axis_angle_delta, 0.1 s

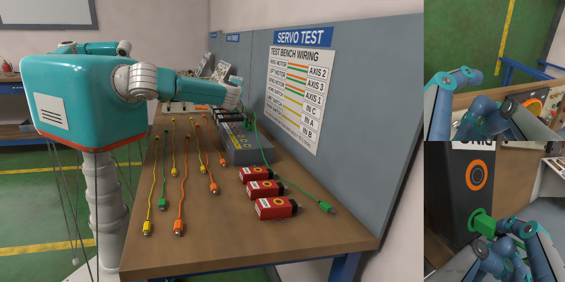R 722 -217 924, 64 47 -61, 75 -21 63, 0, tips 0 25 79, 12 0 124, 0 13 123, 15 0 92. L 483 360 1030, 33 47 -82, -25 88 41, 0, tips 0 -26 79, 25 0 123, 0 -25 124, 15 0 92. Base. Camera -492 -868 1256, 78 49 -39, 54 -84 0

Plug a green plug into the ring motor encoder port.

right position: 0.1 -0.1 -1.0; rotation: -0.68 0.72 -0.10 0.9; thumb: 0.0 -0.3 0.6; index: -1.1 0.0 -0.5; middle: 0.0 -1.1 -0.5; ring: 0.4 0.0 -0.9
left position: 0.1 0.0 0.0; rotation: 0.31 0.95 0.02 0.1; thumb: 0.0 0.3 0.6; index: 0.0 0.0 0.0; middle: 0.0 0.0 0.0; ring: 0.3 0.0 -0.8
base: 0.0 0.0 0.0
